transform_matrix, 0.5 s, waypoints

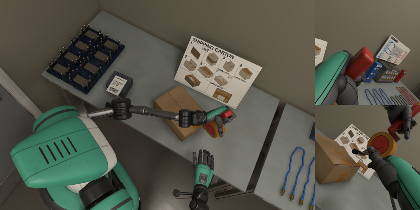R 495 -249 987, 44 39 -81, 62 52 59, 0, tips 55 104 75, 22 106 124, 4 112 124, -13 110 121, -32 105 102. L 663 -218 1204, 40 -89 -24, -91 -35 -23, 43, tips -28 20 105, 20 -40 65, 5 -38 66, -9 -31 65, -19 -32 84. Base. Camera 133 -267 2122, 30 30 -91, 82 -57 8
right matrix: -0.651 0.615 0.445 0.495 0.759 0.524 0.385 -0.249 0.004 0.588 -0.809 0.987; gripper: 0.000; thumb: 0.055 0.104 0.075; index: 0.022 0.106 0.124; middle: 0.004 0.112 0.124; ring: -0.013 0.110 0.121; little: -0.032 0.105 0.102
left matrix: -0.122 -0.910 0.397 0.663 -0.306 -0.346 -0.887 -0.218 0.944 -0.230 -0.236 1.204; gripper: 0.043; thumb: -0.028 0.020 0.105; index: 0.020 -0.040 0.065; middle: 0.005 -0.038 0.066; ring: -0.009 -0.031 0.065; little: -0.019 -0.032 0.084
base: 0.000 0.000 0.000

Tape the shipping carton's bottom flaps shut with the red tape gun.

right matrix: -0.651 0.615 0.445 0.495 0.759 0.524 0.385 -0.248 0.003 0.589 -0.808 0.988; thumb: 0.056 0.103 0.075; index: 0.022 0.111 0.122; middle: 0.004 0.111 0.125
left matrix: -0.016 -0.852 0.523 0.676 -0.126 -0.517 -0.847 -0.229 0.992 -0.080 -0.099 1.222; gripper: 0.053; thumb: -0.018 0.025 0.108; index: 0.021 -0.043 0.064; middle: 0.008 -0.041 0.063; ring: -0.010 -0.032 0.063; little: -0.017 -0.032 0.081
